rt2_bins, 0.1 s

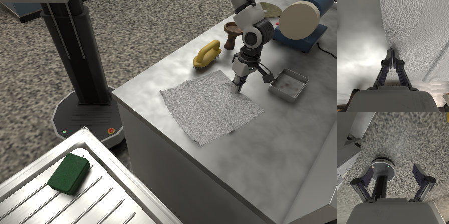R 679 -247 99, 0 0 -100, 0 -100 0, 96. L 439 756 15, 1 -1 -100, 46 -89 1, 2. Camera 992 463 566, -63 5 -78, 4 100 3

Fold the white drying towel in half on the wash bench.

0 128 128 128 128 128 128 0 129 127 131 128 128 128 255
